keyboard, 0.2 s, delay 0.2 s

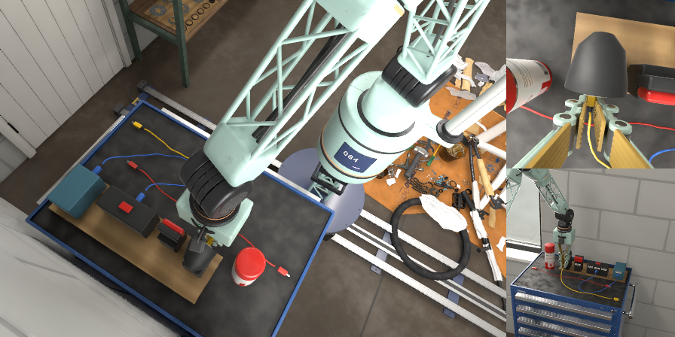R -6 794 189, -1 100 -1, -86 0 50, 12. Camera 1825, 10 90 42, 99 -12 0

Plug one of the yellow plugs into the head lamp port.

> a1 s3 x12
